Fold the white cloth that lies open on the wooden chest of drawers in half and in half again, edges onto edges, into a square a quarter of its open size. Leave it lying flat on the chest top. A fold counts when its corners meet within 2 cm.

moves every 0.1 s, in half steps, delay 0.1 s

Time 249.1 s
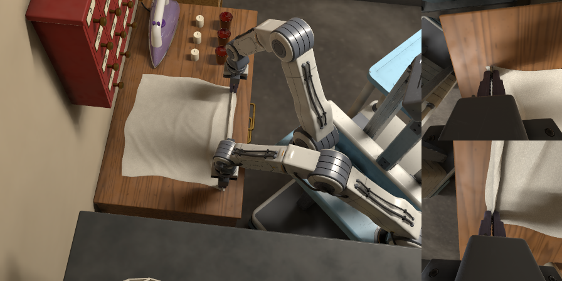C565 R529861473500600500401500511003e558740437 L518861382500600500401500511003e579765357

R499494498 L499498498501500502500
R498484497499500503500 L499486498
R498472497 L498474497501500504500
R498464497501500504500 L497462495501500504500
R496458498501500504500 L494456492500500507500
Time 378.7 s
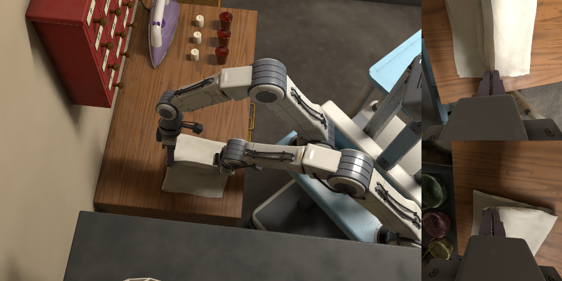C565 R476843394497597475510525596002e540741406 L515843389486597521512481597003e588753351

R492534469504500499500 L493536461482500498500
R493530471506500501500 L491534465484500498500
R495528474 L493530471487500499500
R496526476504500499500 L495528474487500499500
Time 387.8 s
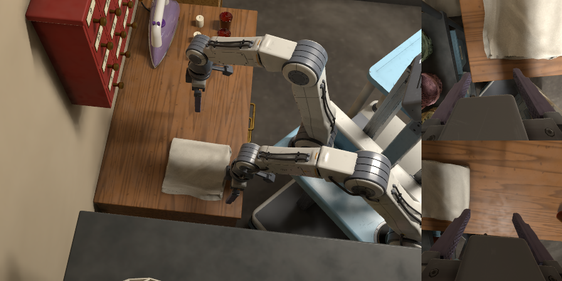C565 R500820442499600499511501599080e562731413 L523839372485599503511499599077e595745347

R545494571 L518490498499500503503
R538496561 L518492498
R531496551 L515492497498500501500
R521498532
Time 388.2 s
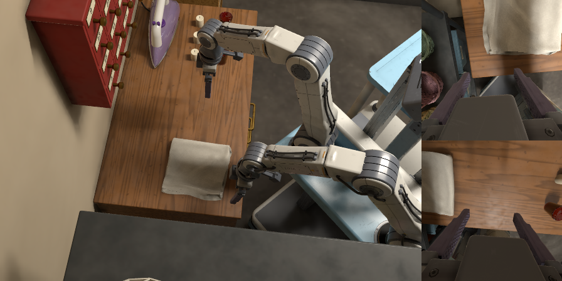C565 R507819454499600500511500599080e565731415 L526837371483599502511499599080e598743346

hold
hold
hold
L494504502499500498491
L488510503501500497478
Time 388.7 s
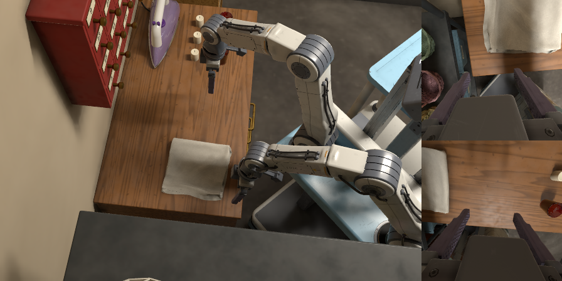C565 R509819457499600500511500599080e566731416 L527837371483599502511500599080e600742346

L483516507499500496500
L481518510500500493484
L479522512499500491500
L476526514498500489486
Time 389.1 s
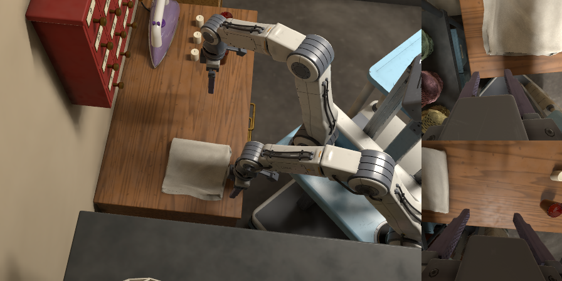C565 R509819457499600500511500599080e566731416 L524839372486599502511500599042e596745348

L474528512499500491500
L476530514499500491488
L476532511499500491500
L478536510499500491492
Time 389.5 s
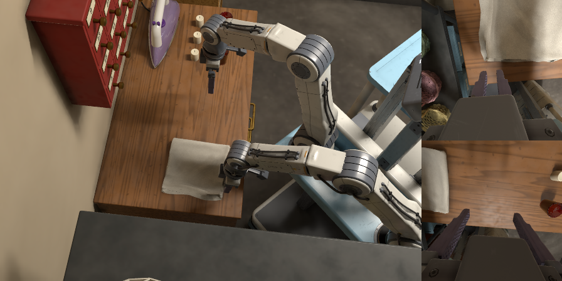C565 R509819457499600500511500599080e566731416 L520843374491600501511500599016e589751350

L478536507499500491500
L480536506499500491494
L482534505500500493500
L486532504
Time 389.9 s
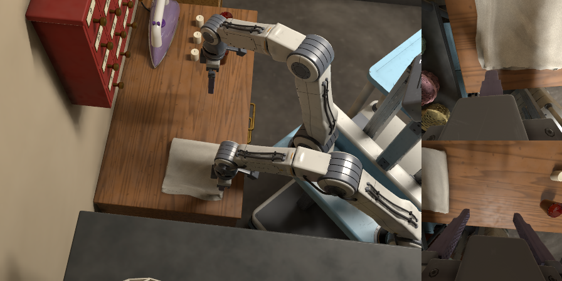C565 R509819457499600500511500599080e566731416 L516850376497600500511500599000e582759352

L491530501501500497500
L494526499
L497524495
L498520494
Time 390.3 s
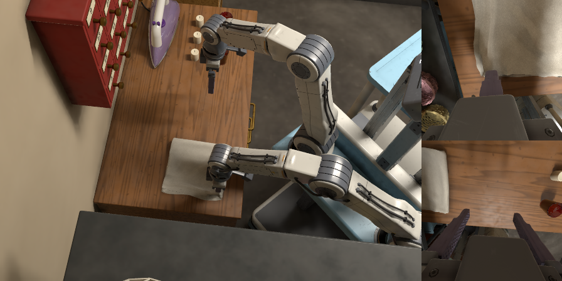C565 R509819457499600500511500599080e566731416 L514855376500600500511500599000e579764353

L498516494
L499514496
L499512496
L501510494
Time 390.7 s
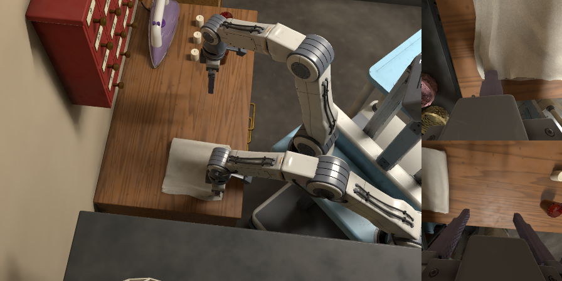C565 R509819457499600500511500599080e566731416 L514858375500600500511500599000e578765353

hold
hold
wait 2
L500504500
L500506500
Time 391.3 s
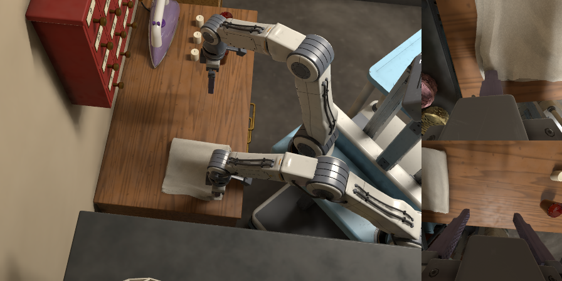C565 R509819457499600500511500599080e566731416 L514859375500600500511500599000e578766352

L500510500
L500510500
L501510502
hold
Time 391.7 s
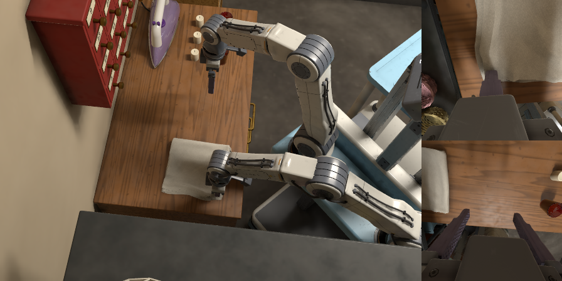C565 R509819457499600500511500599080e566731416 L514860374499600500511500599000e577766353

hold
L502508499
hold
hold
L503508498
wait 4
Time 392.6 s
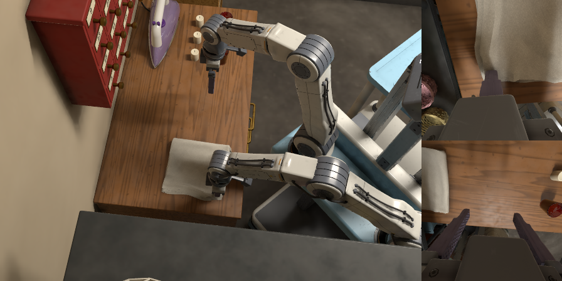C565 R509819457499600500511500599080e566731416 L514860374499600500511500599000e578766352

hold
hold
L503510498
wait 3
L503504498
L503500498
L502492499
L502484499
L502476499
L501472497500500500514
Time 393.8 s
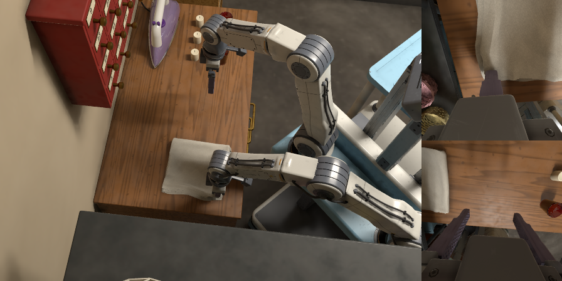C565 R509819457499600500511500599080e566731416 L514859374500600500511500599000e578765352

L502470499500500500510
L504470499499500503514
L507472500501500504500
R500500500 L511474498502500506530
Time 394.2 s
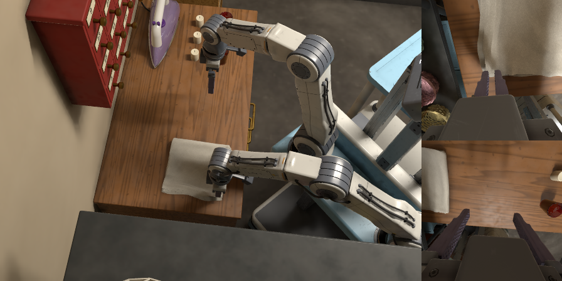C565 R509819457499600500511500599080e566731416 L515854374499600500511500599010e579763352

L511478498502500506500
L508482497501500504500
L506488498
L502494499499500503500
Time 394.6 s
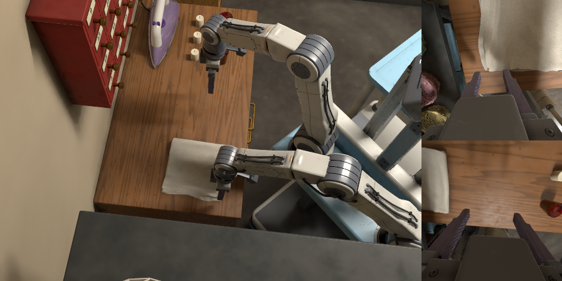C565 R509819457499600500511500599080e566731416 L516850374496600501511500599040e583758351

hold
hold
hold
L499502498499500498490
